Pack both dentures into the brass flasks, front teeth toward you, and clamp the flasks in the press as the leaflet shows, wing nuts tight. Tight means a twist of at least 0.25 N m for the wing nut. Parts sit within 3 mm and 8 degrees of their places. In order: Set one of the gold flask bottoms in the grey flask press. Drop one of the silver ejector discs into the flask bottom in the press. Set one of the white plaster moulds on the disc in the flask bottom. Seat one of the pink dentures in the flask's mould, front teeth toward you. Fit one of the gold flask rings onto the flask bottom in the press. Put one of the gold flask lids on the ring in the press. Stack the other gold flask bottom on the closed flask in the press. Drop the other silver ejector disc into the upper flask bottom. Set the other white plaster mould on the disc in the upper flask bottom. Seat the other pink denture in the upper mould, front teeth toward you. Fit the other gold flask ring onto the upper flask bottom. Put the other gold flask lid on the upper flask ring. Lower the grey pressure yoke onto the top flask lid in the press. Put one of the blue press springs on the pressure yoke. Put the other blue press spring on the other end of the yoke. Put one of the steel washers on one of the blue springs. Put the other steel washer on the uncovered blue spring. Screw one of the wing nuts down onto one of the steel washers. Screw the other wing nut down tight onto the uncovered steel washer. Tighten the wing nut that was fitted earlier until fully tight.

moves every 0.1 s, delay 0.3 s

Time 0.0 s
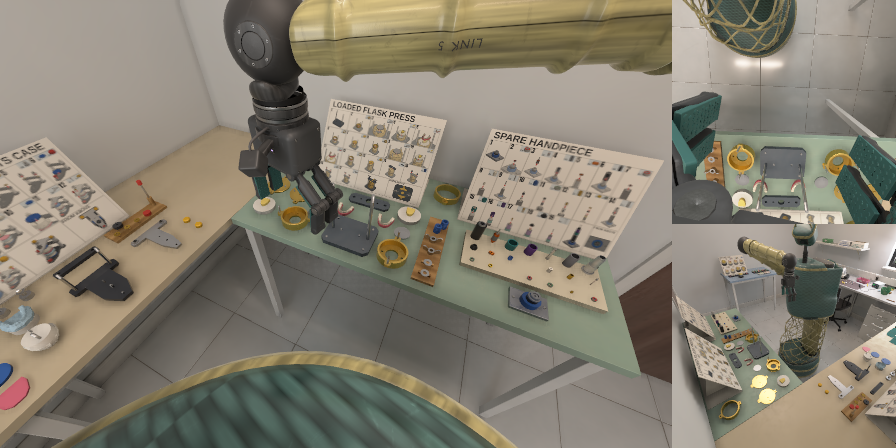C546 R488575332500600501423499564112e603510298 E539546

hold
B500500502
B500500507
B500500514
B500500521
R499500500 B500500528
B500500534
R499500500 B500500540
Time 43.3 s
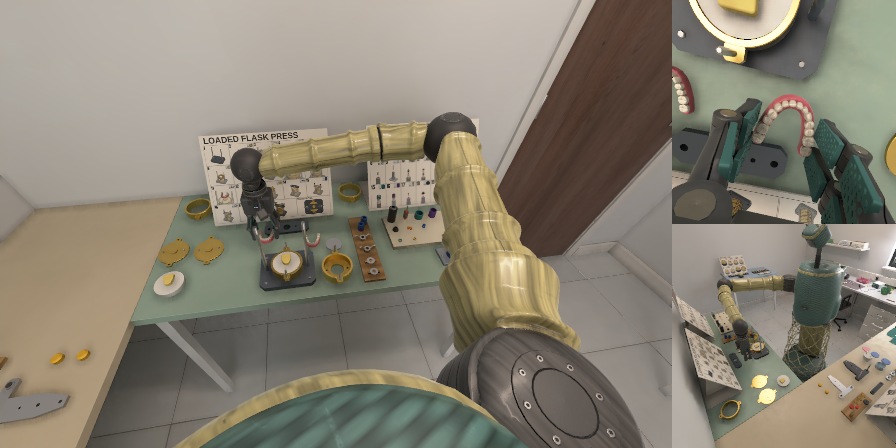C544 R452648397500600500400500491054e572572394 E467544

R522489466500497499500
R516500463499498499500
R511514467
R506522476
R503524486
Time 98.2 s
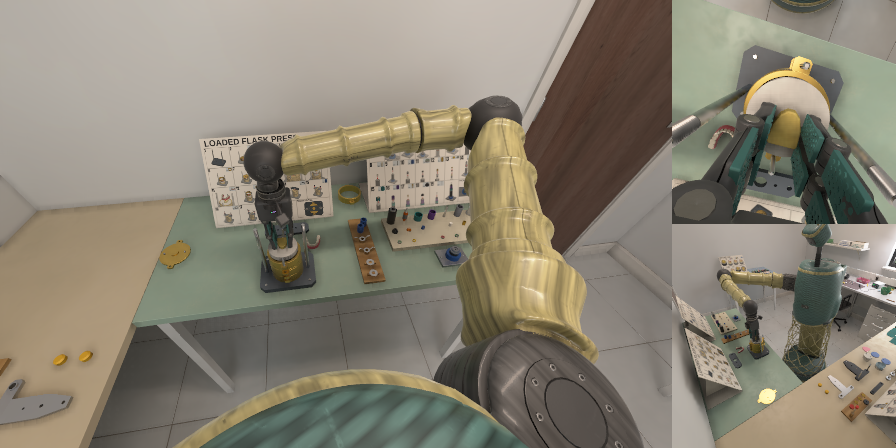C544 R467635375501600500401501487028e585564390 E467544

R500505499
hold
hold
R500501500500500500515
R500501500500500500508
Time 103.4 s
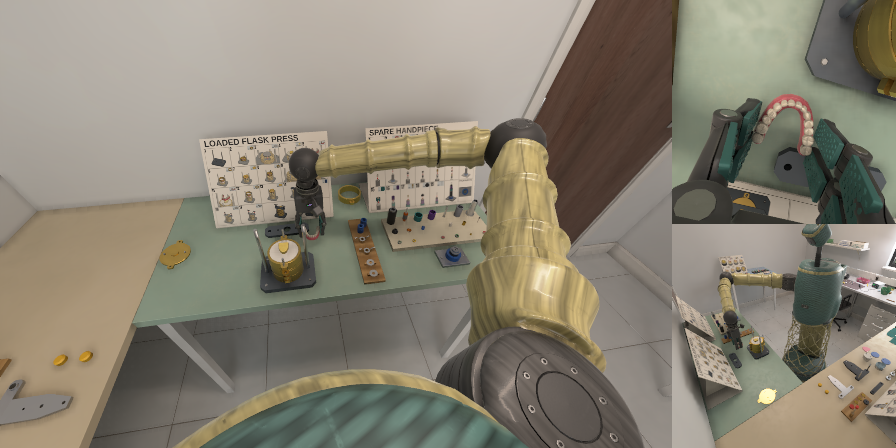C544 R484654405500600500401500486054e600573385 E467544

R481456485e487485504
R480457481e486484504
R480460476500501500500e484483504
R481463471e483485504
R485473465
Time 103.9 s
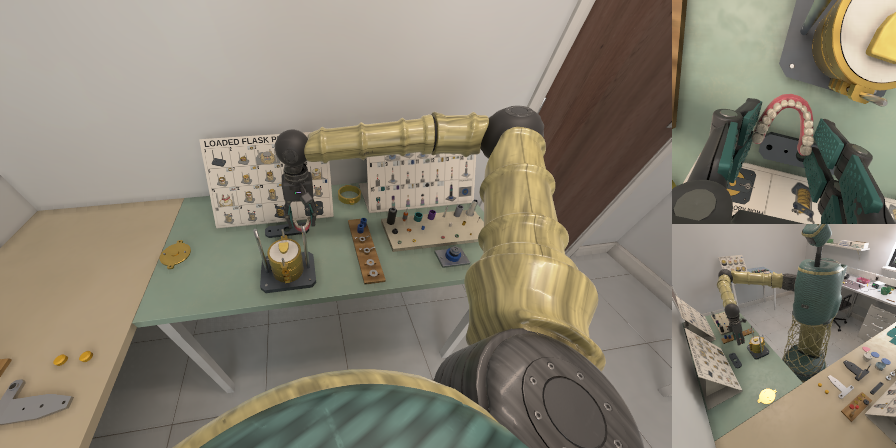C544 R476635399500600500401500486054e594565387 E467544

R489484463
R493497465
R496508471
R499522482
R500531492499500500500
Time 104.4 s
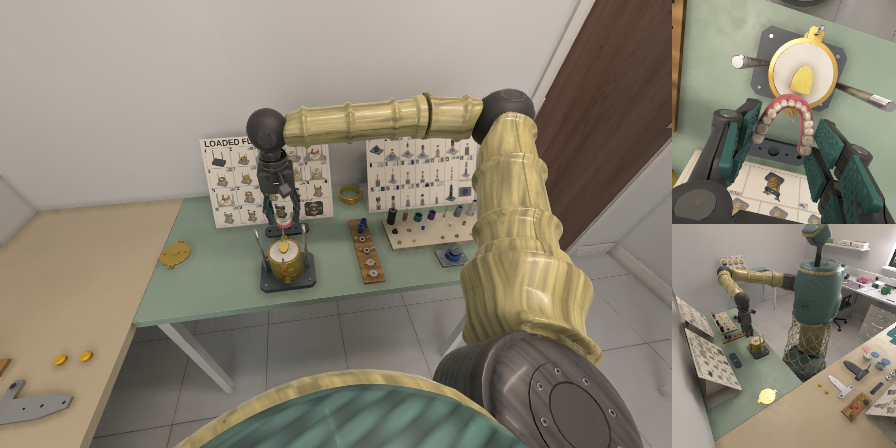C544 R468621384500600501401500487054e588559388 E467544

R500529498
R499521500
R500511499
hold
R500500500
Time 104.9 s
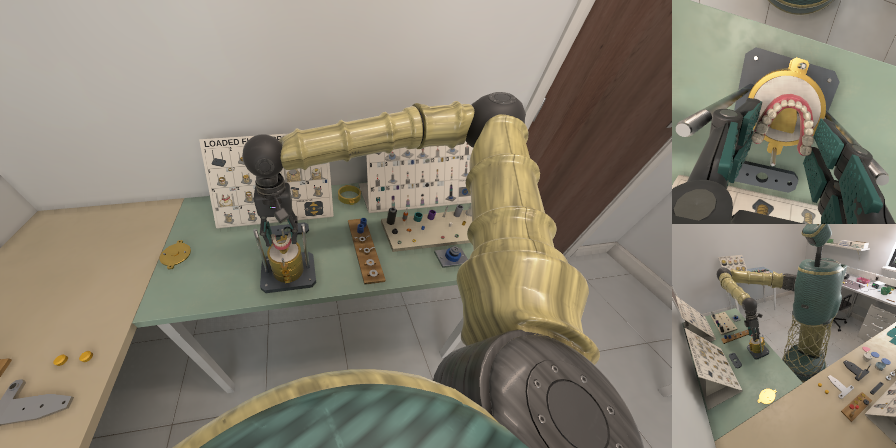C544 R467633375500600500401500487054e585563389 E467544

hold
R500500500
R500502499501500500500
R500504499
R500506500e500507501
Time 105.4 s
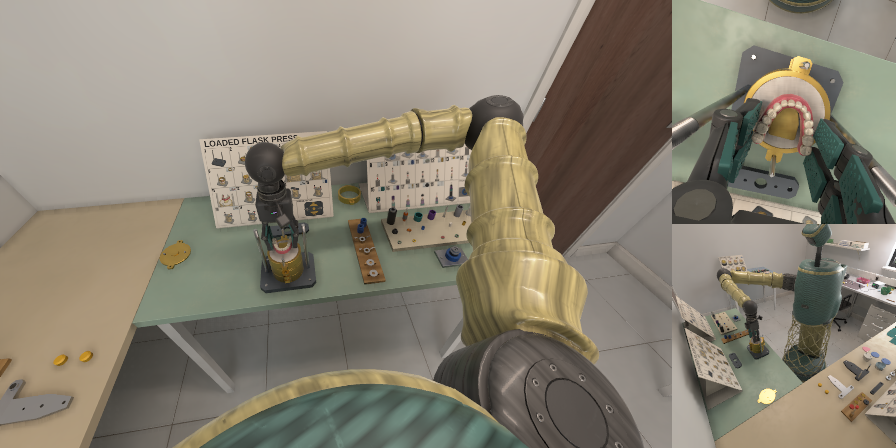C544 R468635375500600500401500487054e586564389 E467544

R500506500e500507501
R500507500
R500508499501500500500
hold
hold
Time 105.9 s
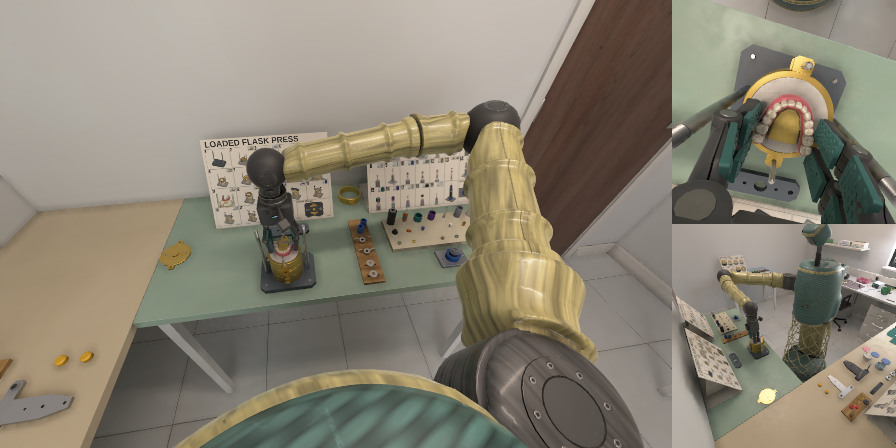C544 R468638375500600501401500487054e586566390 E467544

R500501500500500500514
R500500500500500500507
R499500500
hold
hold
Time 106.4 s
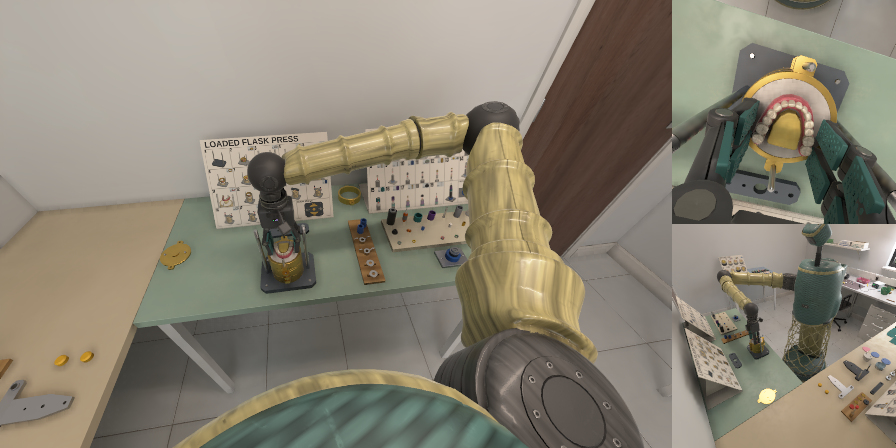C544 R468640375500600502401500487064e586567390 E467544

hold
R500489499
R500477499
R500463500
R500455500
R502451502e503481495
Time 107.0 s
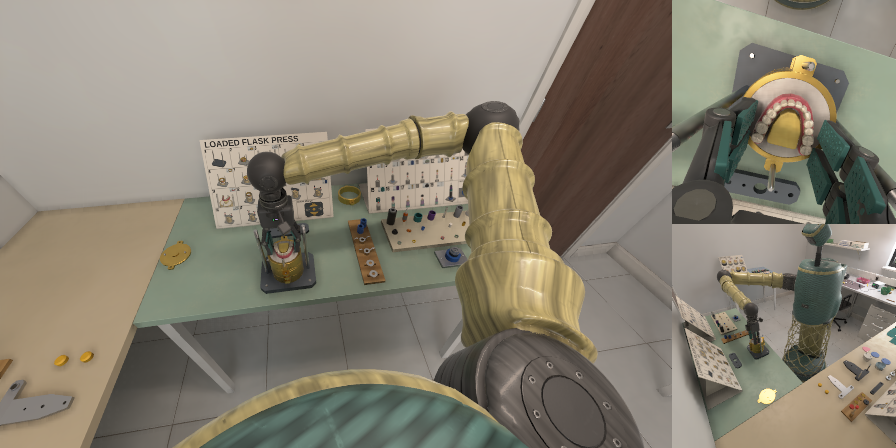C544 R468637375499600502401500487061e586564389 E467544

R505453506e507487495
R516464515499502499500
R526477525499505499500
R534492532500509500500
R537501536500512500500
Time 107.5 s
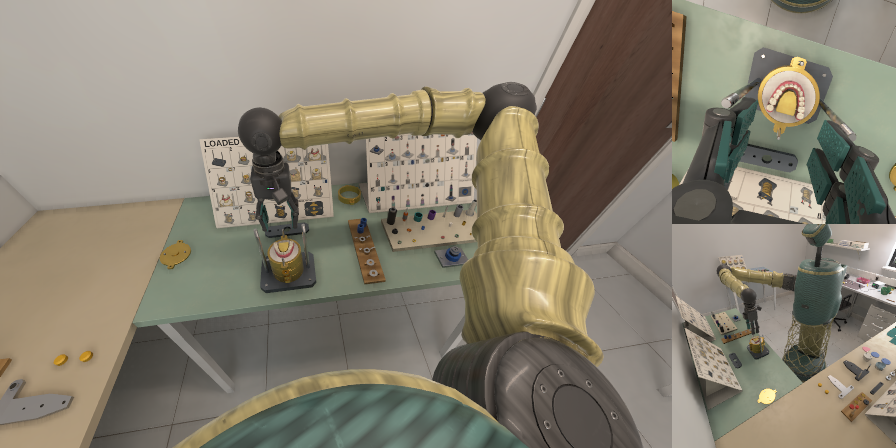C544 R470613377499600502401499487061e591556387 E467544

R538506537500514499500
R538507537500515499500e532513486
R538508537500516500500e529515486
R539508537501517500500
R538509537501517499500
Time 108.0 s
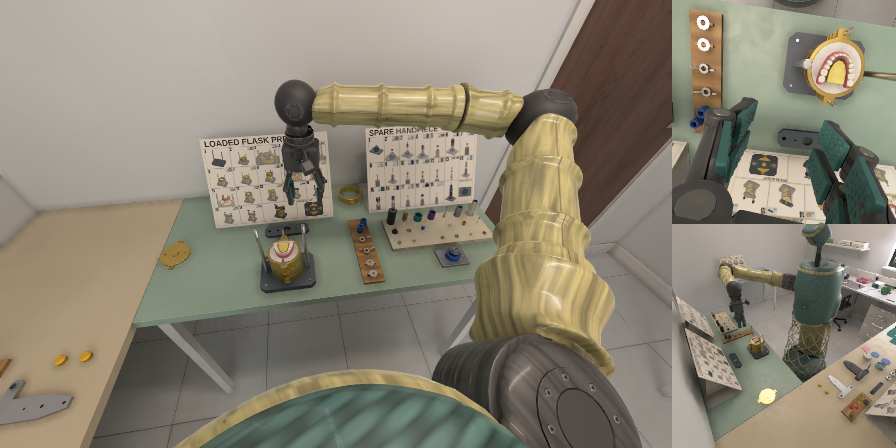C544 R486610393500600500400500504061e605558380 E467544

R536510537500517499500
R534513539500517500500
R531517540501516500500
R524524540501515499500
R515529540501514499500
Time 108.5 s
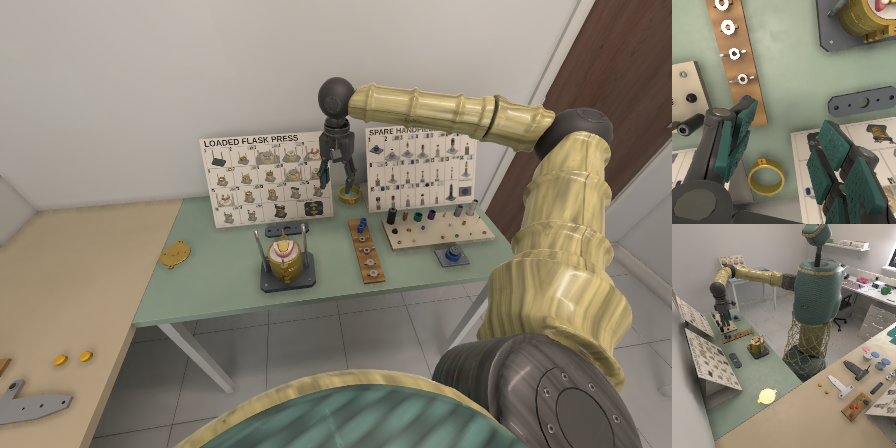C544 R509615415500600500407500538061e621565372 E467544

R506535539501512500500e490510508
R499537536501510500500
R496534531
R495528527
R495523523501500500500
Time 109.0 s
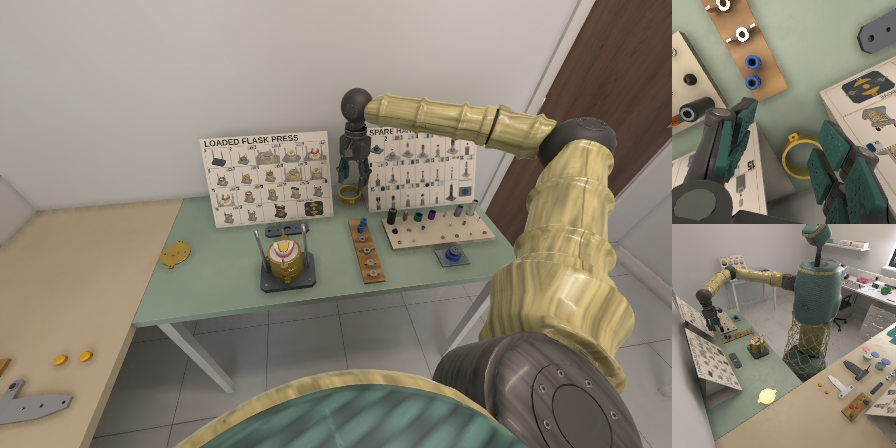C544 R519628435500600500419500559061e621568373 E467544

R494522521
R493521521
R493521522
R493520522
R493520521501500500540
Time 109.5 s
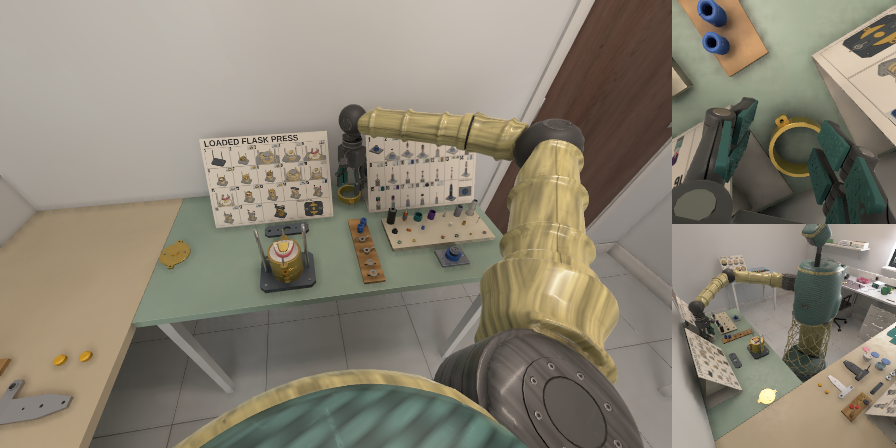C544 R517645451500600499422501563061e610572379 E467544

R494518518501500500540
R495514514501500500540
R497508507501499500526
R498502502
hold
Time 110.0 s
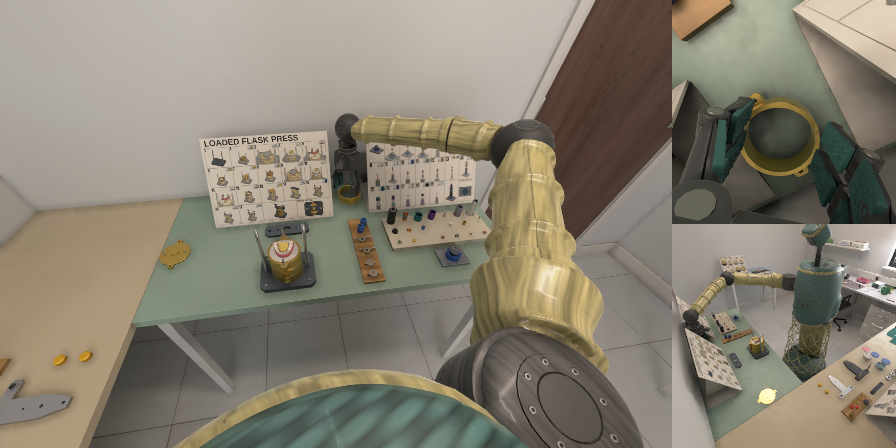C544 R515655462500600500422501563088e601574384 E467544

hold
hold
hold
R500499499
hold
hold
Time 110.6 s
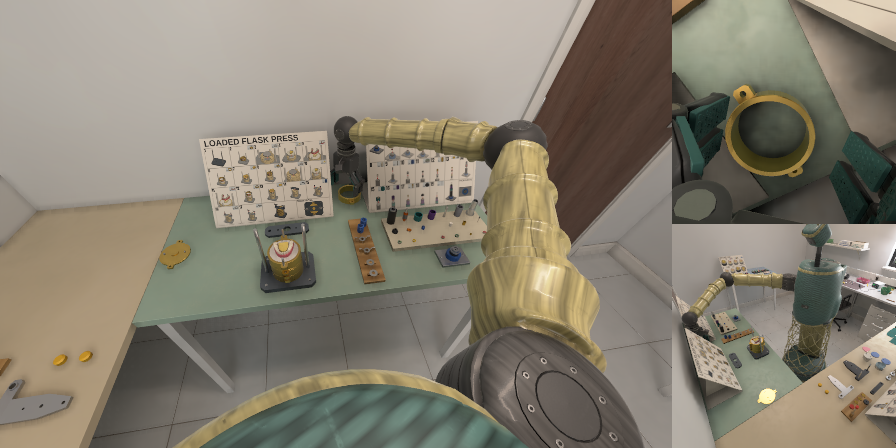C544 R514657463500600500422500562102e601574384 E467544

R500498499
hold
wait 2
R503505500
R507510500
R509513501e505509498
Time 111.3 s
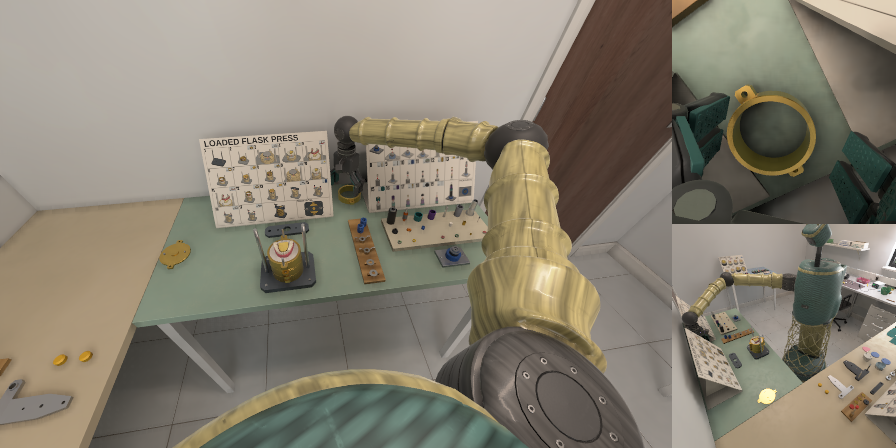C544 R514656463500600500422500562102e601574384 E467544

R507513501
R504514501
R502511502
R502507501
hold
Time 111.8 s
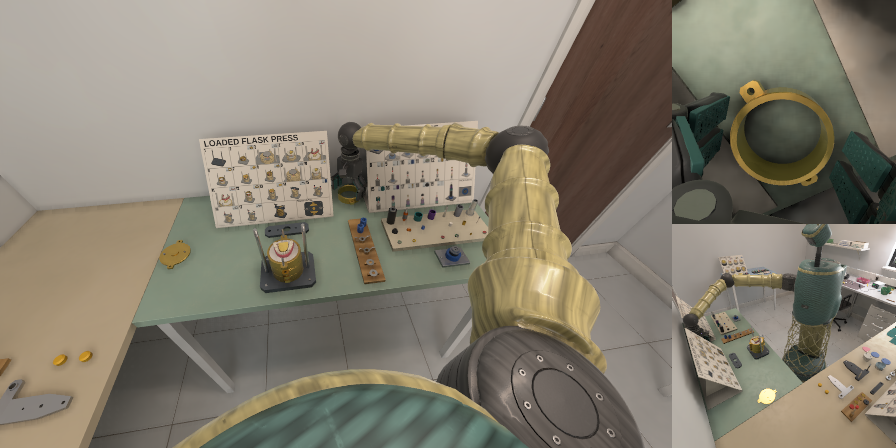C544 R518662464500600500422500562102e602577384 E467544

hold
R499499499500500500460
R499499500500500500460
R499500500500500500460
R500500499500500500460
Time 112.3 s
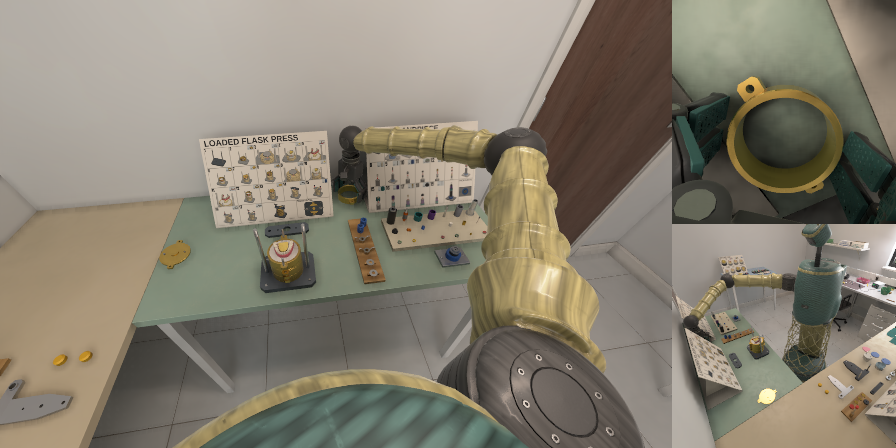C544 R518665464500600500422500562102e602578384 E467544

R500499499500500500490
R498494498500500500490
R496487498500500500490
R492481497
R489478495
R490477496
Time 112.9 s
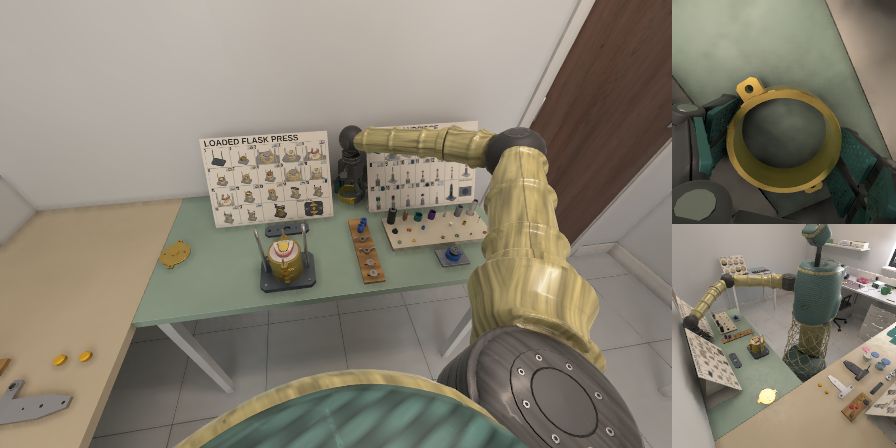C544 R518664464500600500422500562090e602577384 E467544

R493479498
R497487499
hold
hold
R498498499
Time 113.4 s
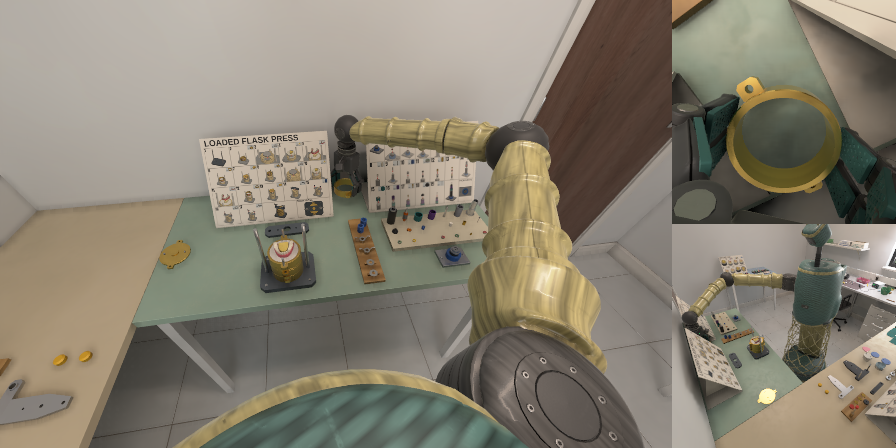C544 R514655463500600500422500562090e601574384 E467544

R498496498
R500489494
R503482490
R505477487
R506475487
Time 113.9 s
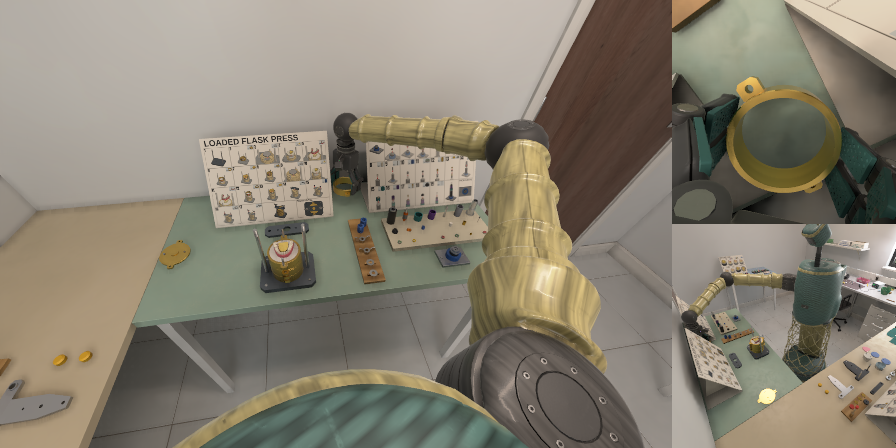C544 R514653462500600500422500562090e602573384 E467544

R507474487
R508475486
R506476484
R505477483
R503476481
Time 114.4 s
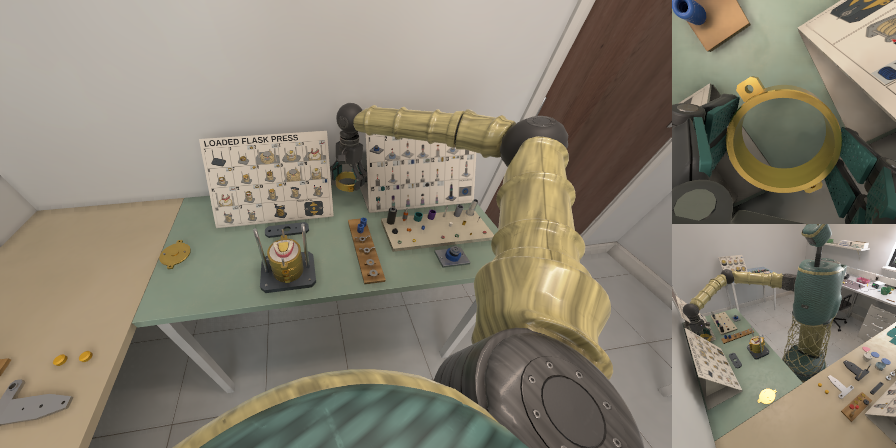C544 R517642456500600501422500562090e610570379 E467544

R502475478
R500470470e514497491
R497465463e515497490
R493464458e513496491
R486466455
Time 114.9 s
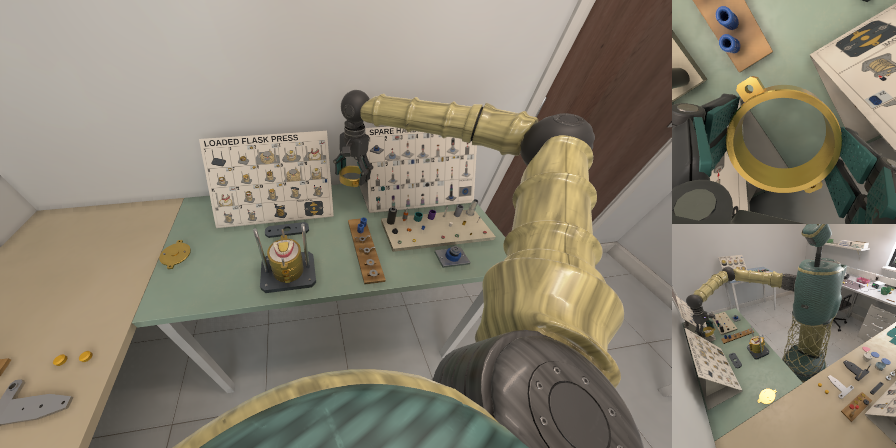C544 R519630446500600500422500562090e617567375 E467544

R480472454
R474476454
R470481454
R466485455
R463488456499501500500
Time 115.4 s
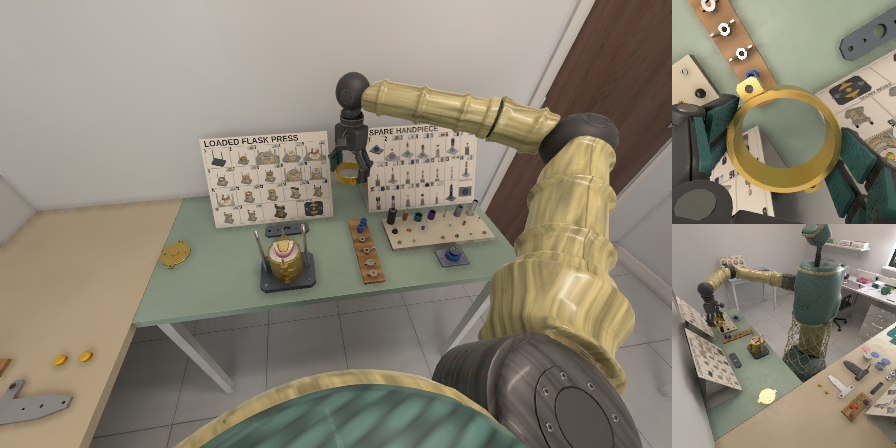C544 R513614423500600501422499562090e620564372 E467544

R461490457e474491514
R460491458
R460492458
R460492458
R460493458
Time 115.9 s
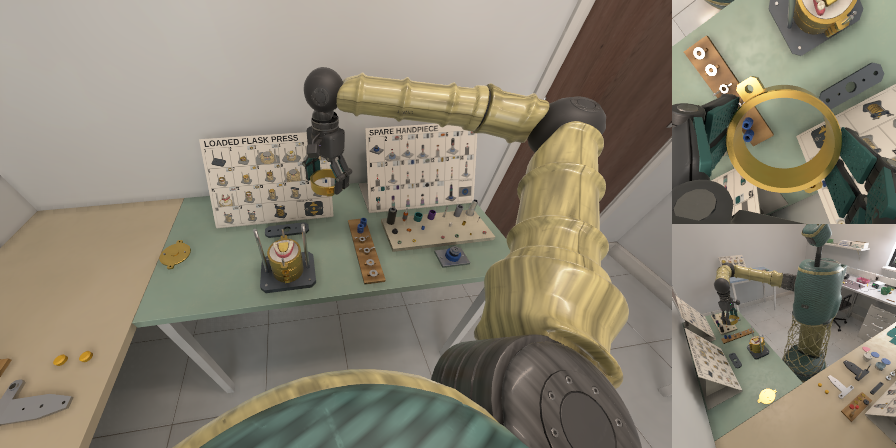C544 R496607402500600501423500563090e613560377 E467544

R461499458e463490514
R464507462
R474522472
R484536483
R493546492
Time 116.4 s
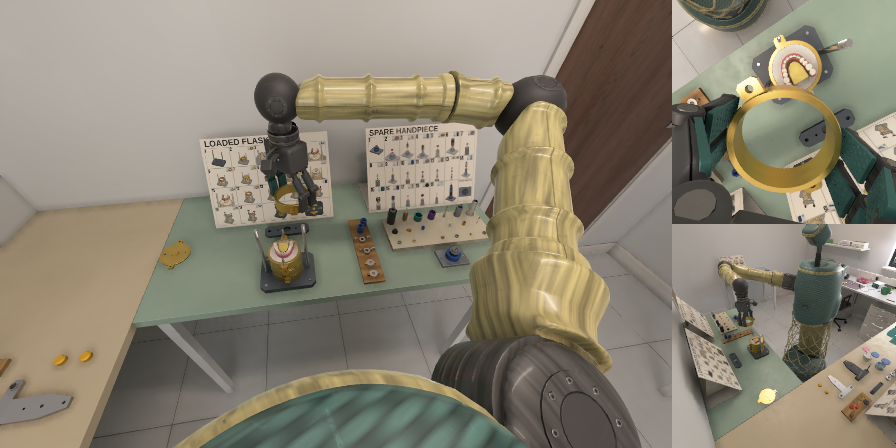C544 R474606379500600500422500563090e591552386 E467544

R498548497e496522505
R499539499
R500527499
R500512499
hold
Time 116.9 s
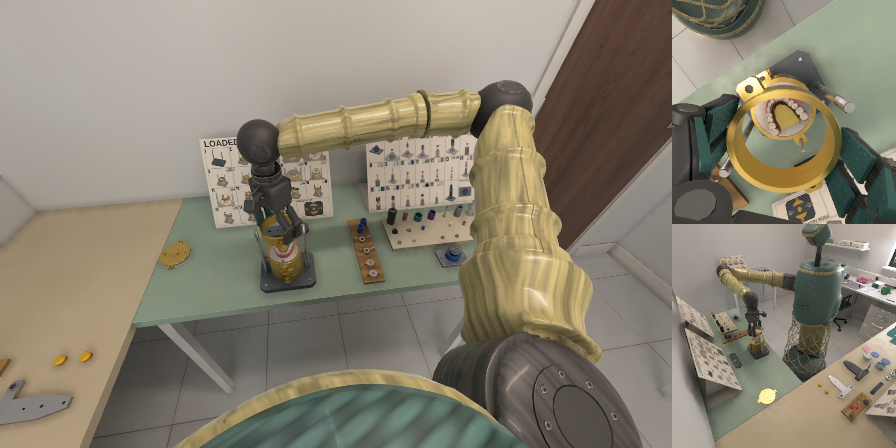C544 R468626372500600500422500563090e586559389 E467544

R500499499
hold
hold
hold
R499499500
hold
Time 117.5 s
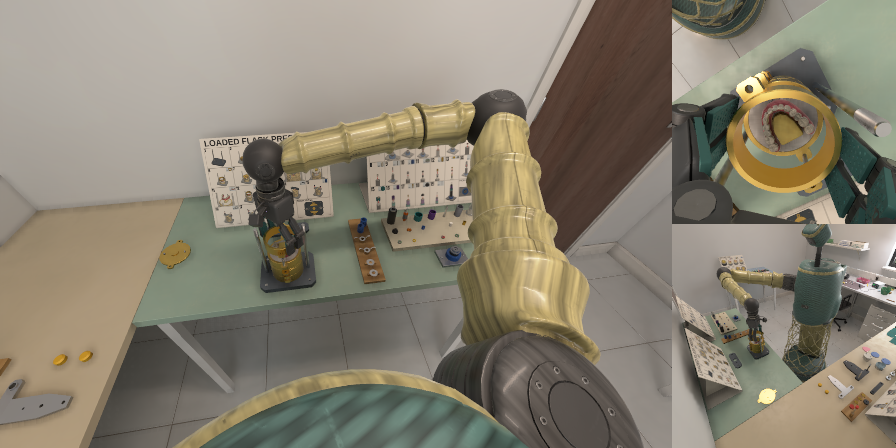C544 R468631372500600500422500563090e586561389 E467544

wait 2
R500502499
R500505499500500501500
R500510499
R500512499
R499514500
R499511500
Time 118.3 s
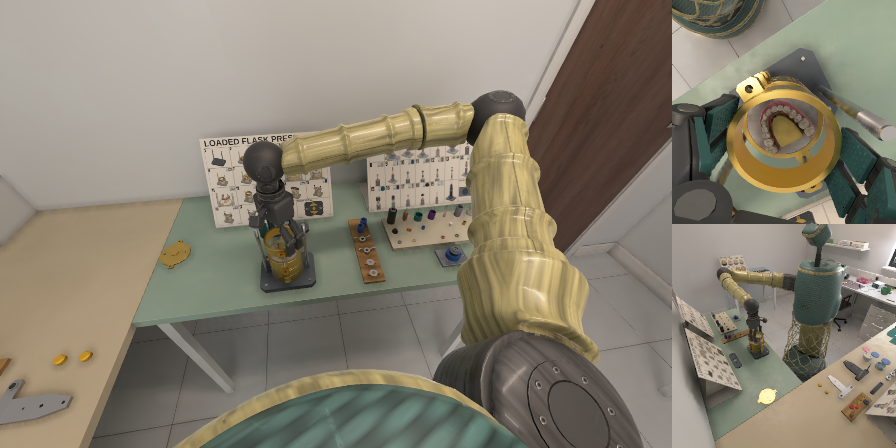C544 R468633372499600500422500563090e586561389 E467544

R499505499
hold
hold
R499501500500500500514
R499501500500500500509
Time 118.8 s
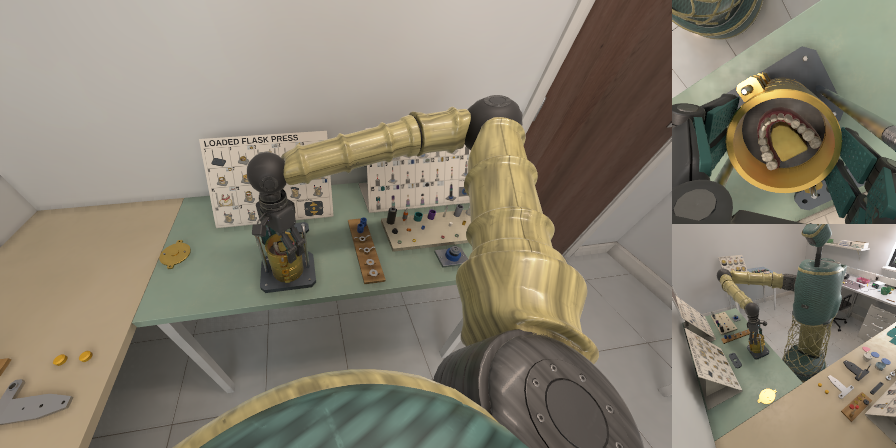C544 R468639372499600500422500563090e585564389 E467544

hold
hold
R501500499
hold
hold
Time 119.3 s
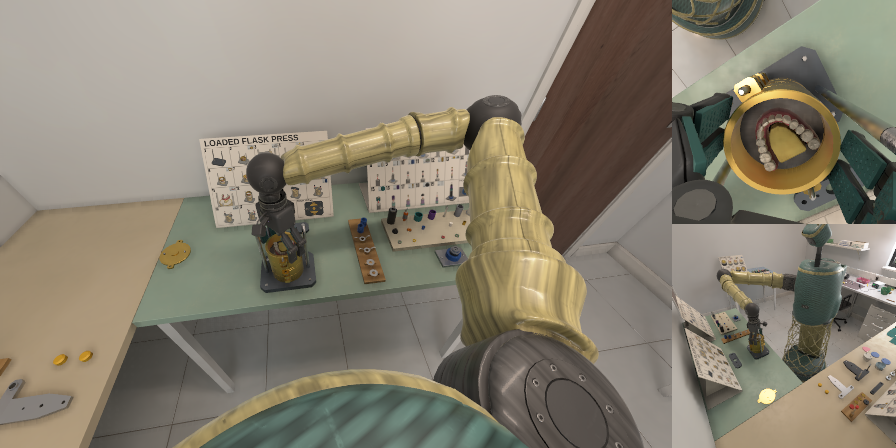C544 R468639372499600500422500563099e585564389 E467544

hold
R500489500
R499478500500500500460
R494469503500498500460e497489499
R487465507500495500460e491488501
R476471515500493500460e479488504
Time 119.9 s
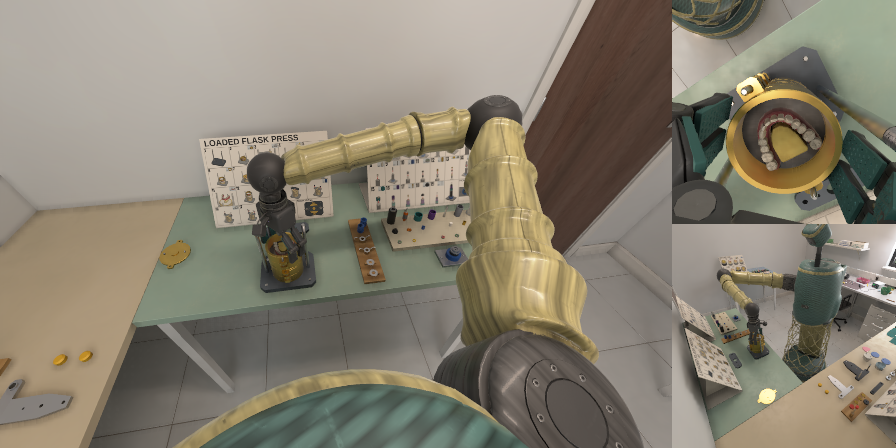C544 R468636372499600500422500563099e586562389 E467544

R465481522500491500476e468491507
R458494525500489499500e460496509
R455501526500488500500e456501509
R453506524501488500500
R451510520501488501500
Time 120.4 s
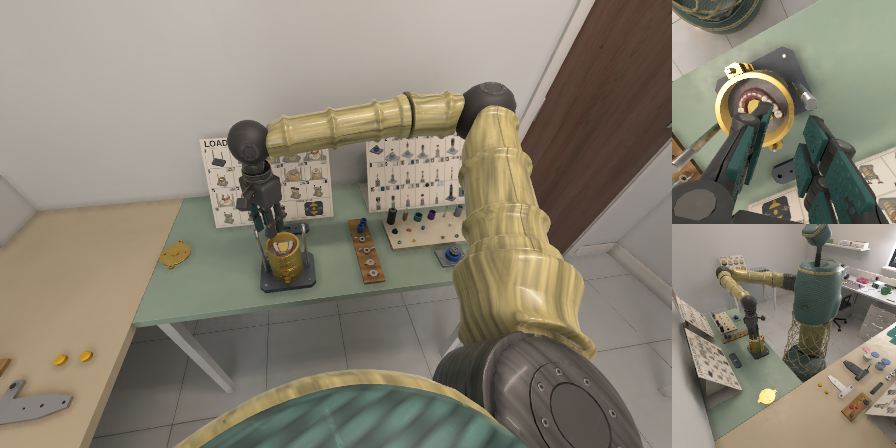C544 R456623380499600499415500553032e573557392 E467544

R449512514501487501500
R448513510501487501500
R448515506501487500500
R448516504501487500500
R449517501501487501500e450515497
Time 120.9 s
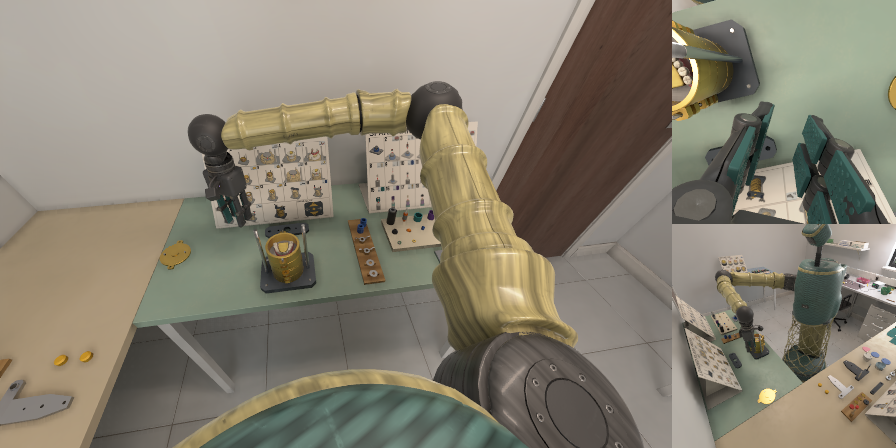C544 R433627390500600499406500535032e552559394 E467544

R449517499501487501500
R450519497501487501500
R449520496501488501500
R450523496501489501500
R453526497501489501500
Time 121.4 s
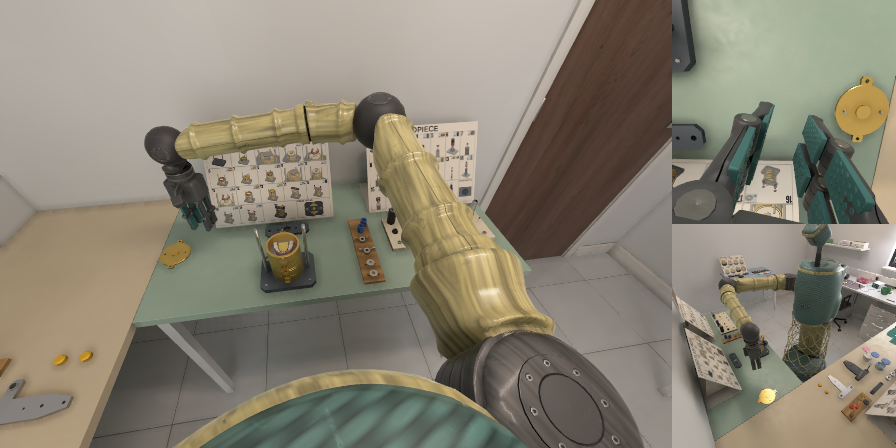C544 R406635392501600499401501511032e524564393 E467544

R460530498501490501500
R467532498501492501500
R478528498
R489523498
R497512499
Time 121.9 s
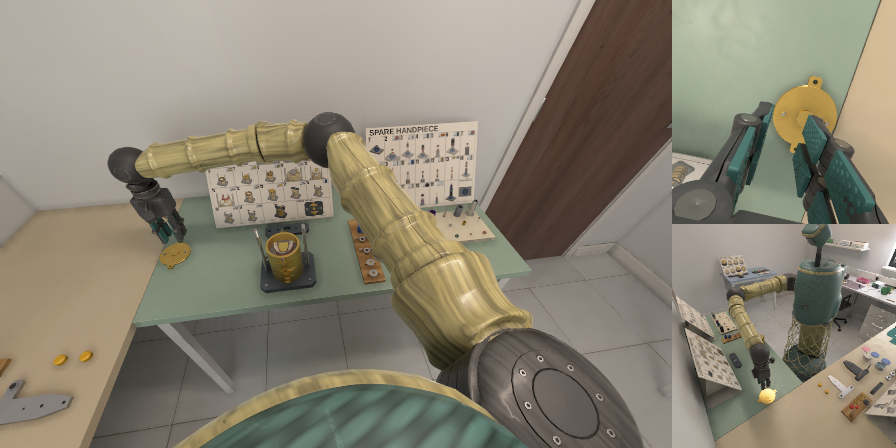C544 R379649391501600499401501489032e495574385 E467544

R499504500
R500500500
hold
hold
R501500501
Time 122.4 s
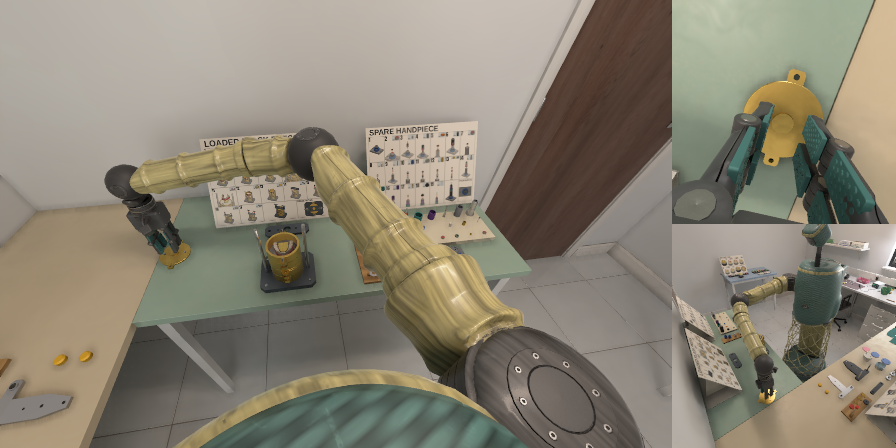C544 R374657391500600500401500487032e492578384 E467544

R501500501
R502500501
R501500501
hold
hold
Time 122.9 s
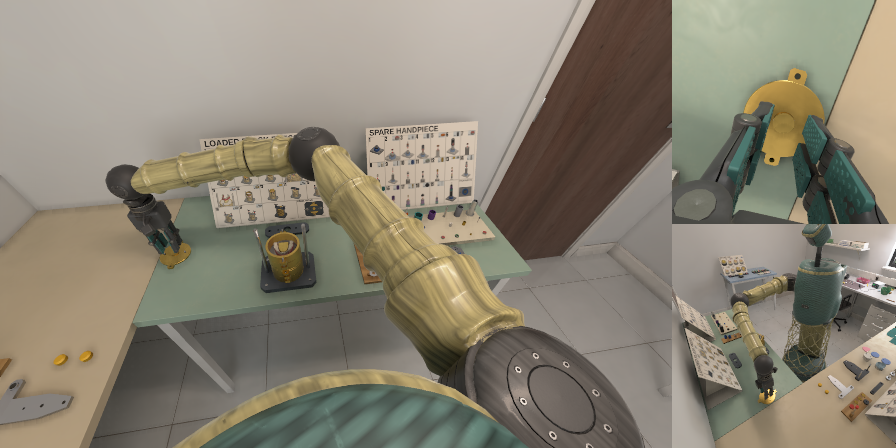C544 R375657391500600500401500487032e492578384 E467544

R500507499500499500500
R500514499
R500516499
R499512499
R499507499
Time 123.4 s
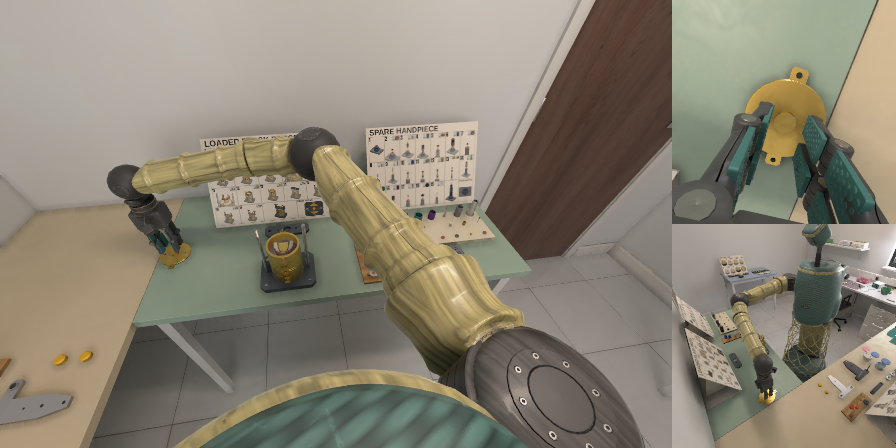C544 R375658391500600500401500486032e492578384 E467544

R500503499
hold
hold
R499500500500500500468
hold
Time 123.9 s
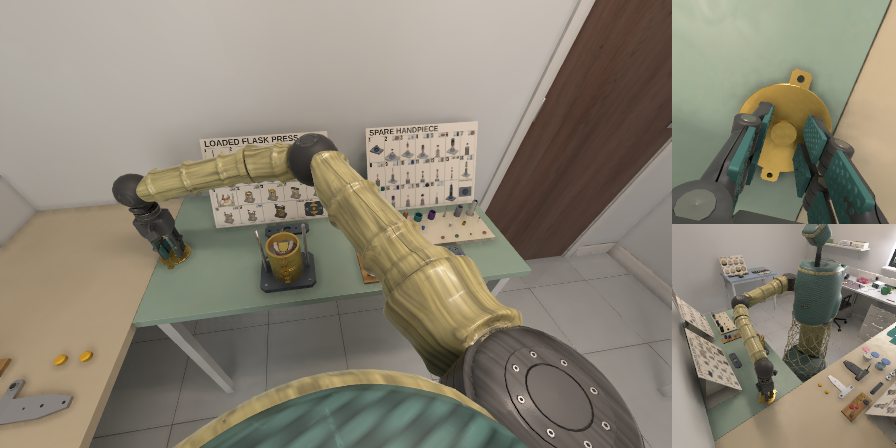C544 R375663391500600500401500486032e492581384 E467544

R500500500
hold
R501498500
R501490500
R500480500
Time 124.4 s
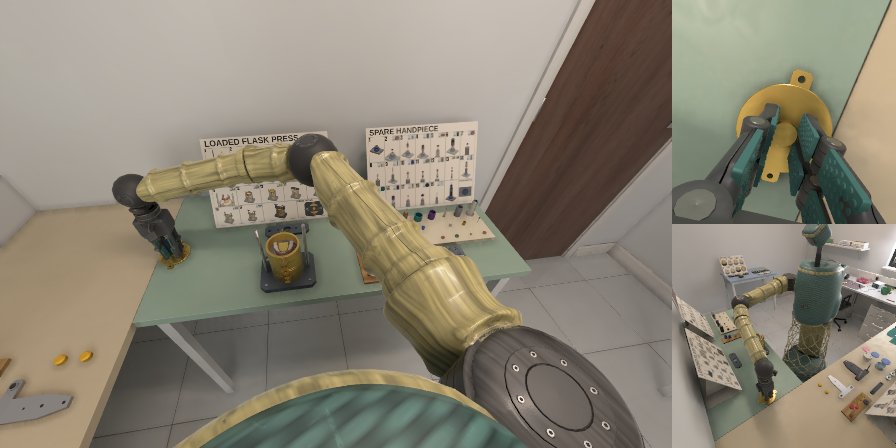C544 R375664391500600500401500486021e491581384 E467544

R500471500
R500470499
R500480500
hold
hold
